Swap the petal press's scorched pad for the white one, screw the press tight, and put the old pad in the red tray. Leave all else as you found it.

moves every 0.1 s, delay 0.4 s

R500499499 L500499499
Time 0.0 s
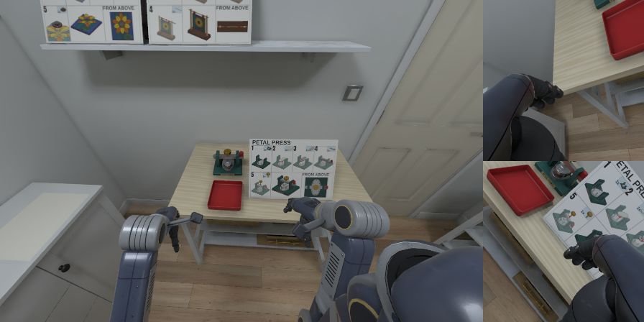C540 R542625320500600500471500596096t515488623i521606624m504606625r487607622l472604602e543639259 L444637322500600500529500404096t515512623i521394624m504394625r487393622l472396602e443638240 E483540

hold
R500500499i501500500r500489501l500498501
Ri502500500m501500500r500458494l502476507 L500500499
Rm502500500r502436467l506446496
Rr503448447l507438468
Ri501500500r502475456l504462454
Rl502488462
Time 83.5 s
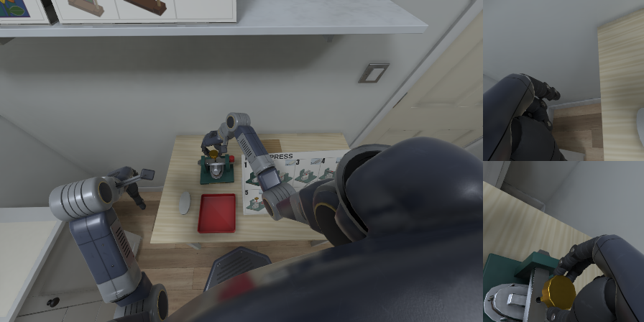C557 R467660364500600500403500524033t513523624i525570625m506572625r489543556l478541551e529627295 L417628306500600500545500411072t515512623i516394624m506457574r490460566l479461560e442633231 E473557

R506477503 L517512522499505501500t500488501i500511501
R518478511 L523517531499506502500i500512501
R530485518 L527520536499507502500t500487500i500513500
R536491523 L529521539499508502500t500487500i500513500
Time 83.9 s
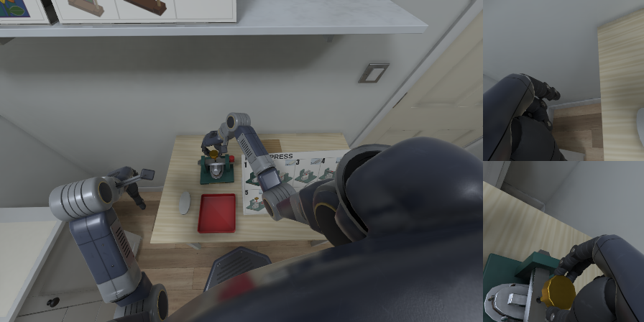C557 R467660364500600500403500524033t514523624i524571625m506572625r489543556l478541551e529627295 L417628306500600500545500411072t515512623i516394624m506457574r490460566l479461560e442633231 E473557

R538495524 L530521540499508502500t500486500i500513500
R537496523 L529521539499508501500t500486500i500513500
R534496520 L529521538499508501500t500498500i500501500
R526496516 L529521538500508502500t500493499i500508499m500500499r500500499l500500499
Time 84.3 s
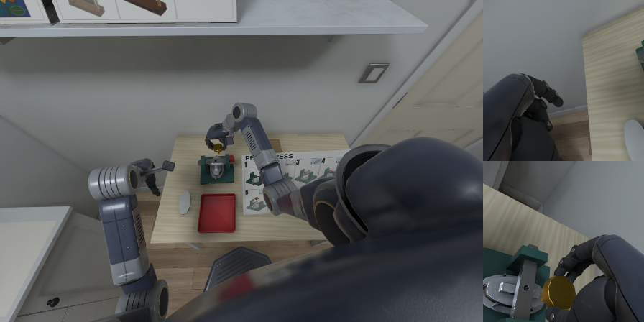C557 R475652369500600500403500524033t514523624i524571625m506572625r489543556l478541551e530625299 L426635319498600498537499407052t515499624i516408625m506457574r490460566l479461560e442632235 E473557

R518497511 L528521539500508502500t499500500i500503500m500500501l501500500
R510498504 L528521539499508501500t500497500m500500501
L528521538499508501500i499499501m500500501l500500501
L526522536500508501500t501488498i501511498m500500498r500500499l500500499
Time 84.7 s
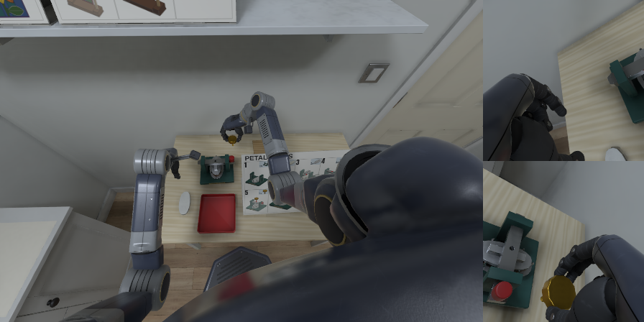C557 R490651379500600500403500524033t514523624i524571625m506572625r489543556l478541551e533623305 L439645336495600495526497403030t515484624i516423625m506457574r490460566l479461560e441629244 E473557

L523523531500507501500t500498500i499501500m500500499r500500501l500499500
L515523519t500492499i500508499m500500499r500499500l500500499
L506522507501502500500t500503501i499495501m500500501r500500501l500500501
L500514500
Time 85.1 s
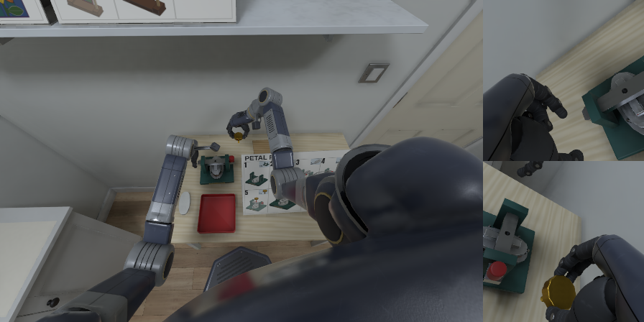C557 R496651382500600500403500524033t514523624i524571625m506572625r489543556l478541551e534621307 L451655353492599493514495401027t515483624i515425625m506457575r490460566l479461559e443623257 E473557

R499498498
hold
hold
hold
